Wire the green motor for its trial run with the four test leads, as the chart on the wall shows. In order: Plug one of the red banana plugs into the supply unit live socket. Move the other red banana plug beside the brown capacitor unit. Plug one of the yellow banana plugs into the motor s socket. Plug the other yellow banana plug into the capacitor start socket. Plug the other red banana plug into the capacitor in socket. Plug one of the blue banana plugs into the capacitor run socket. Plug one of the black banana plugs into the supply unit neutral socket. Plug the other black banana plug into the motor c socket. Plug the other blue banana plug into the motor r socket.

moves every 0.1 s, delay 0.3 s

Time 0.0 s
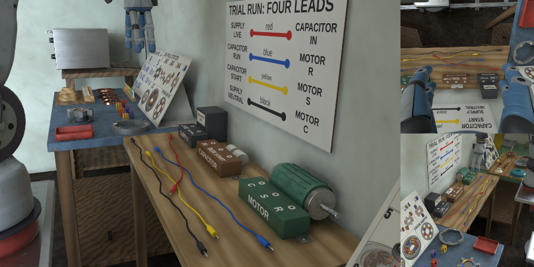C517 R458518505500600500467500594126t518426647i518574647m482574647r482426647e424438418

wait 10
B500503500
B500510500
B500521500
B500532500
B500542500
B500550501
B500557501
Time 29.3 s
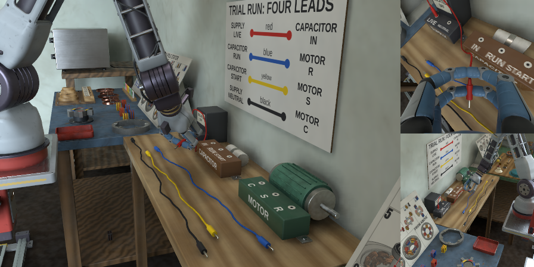C517 R491580500525568569583522449000t519495631i518504632m482514629r482494629e439451463

R518488515520520482500
R517491517514520480500
R516495519507519478500
R516501520502517478500
R515506520498513481500
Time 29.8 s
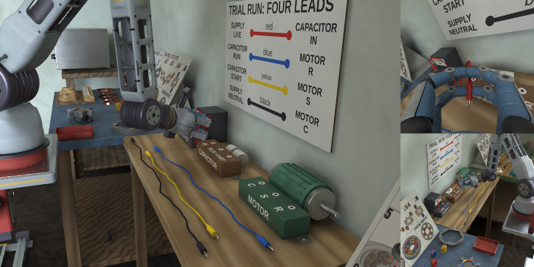C517 R503572508563524574569525432000t519495631i518504632m482514629r482494628e453463463

R514510519496510484500
R510510515496507488500
R506510510497505493500
R503505505499503496500
hold
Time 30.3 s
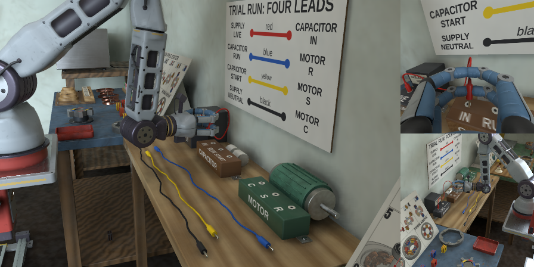C517 R511573517581502558558503419000t519495631i518504632m482514629r482494628e466478481

hold
hold
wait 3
R499503501500499498500
R499507502501499496500
R500510503501500495500
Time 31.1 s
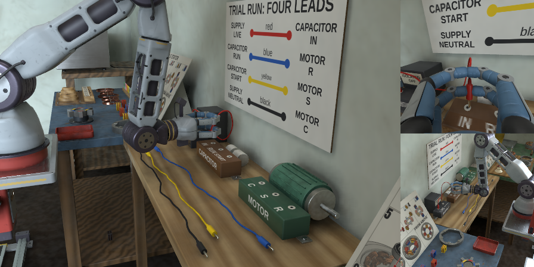C517 R511575518583500556556500417000t519495631i518504632m482514629r482494628e468481484

R500510504501500495500
R501508504
R502506502
R501504501
R500504500
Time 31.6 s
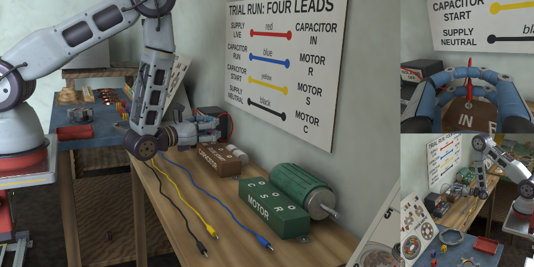C517 R511578519582494557556497418000t519495631i518504632m482514629r482494628e473489486

hold
hold
hold
R499504500
R499507499
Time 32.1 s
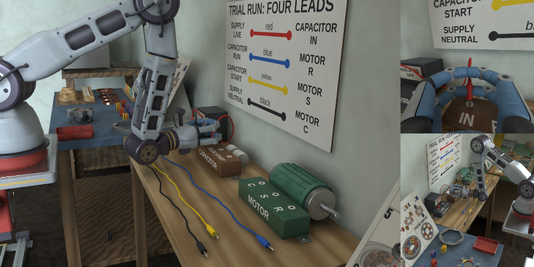C517 R512580520582493557556497418000t519495631i518504632m482514629r482494628e473490486

R500511499
R499515499
R499513499
R498508499t499521482m500478484r500522481
R500504500
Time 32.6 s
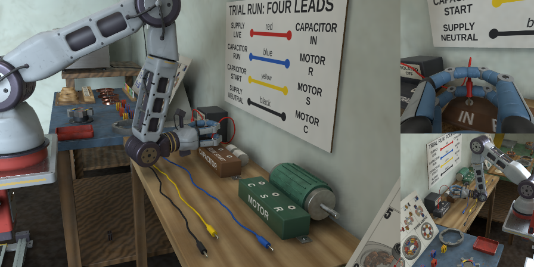C517 R512583520582493557557497418000t519495631i518504632m482508626r482499627e475493486

hold
hold
hold
hold
R499504500
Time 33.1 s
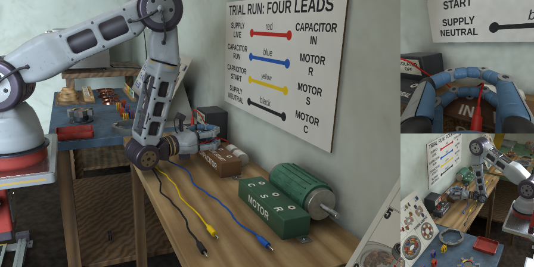C517 R512584520582494557556498418000t518495631i518504632m482508627r482499627e475495486

R499505500
R500506500
R500507499
hold
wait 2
R499504500
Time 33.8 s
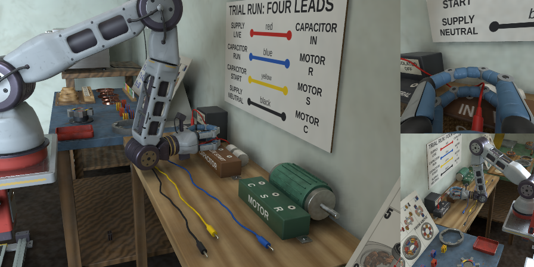C517 R512584520582495556556498417000t518495631i518504632m482508627r482499627e475494486

R499502500
R499500500
R500498499
hold
hold
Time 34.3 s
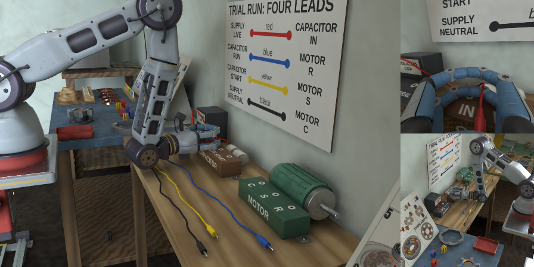C517 R512584520582495556556498417000t518495631i518504632m482508627r482499627e475494486

hold
hold
hold
R499500500t501520483i500469472m500479485r500521482
R499501500t501510491i500482485m500488493r500509492
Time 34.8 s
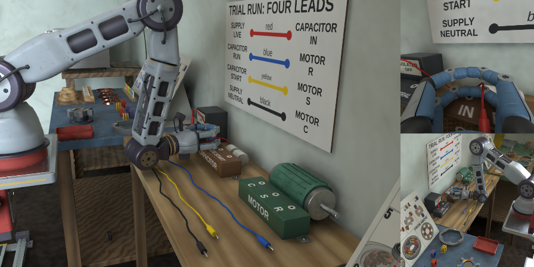C517 R512584520582494556556497417000t518495631i518504632m482508627r482499627e475494486

Rt500494499i500503496m500503501r500492501
Rt500486500i500514499m500510504r500483504
Ri500515500m500513504r500482503
Rt500491501m500513504r500484503
Rm500509502r500494501
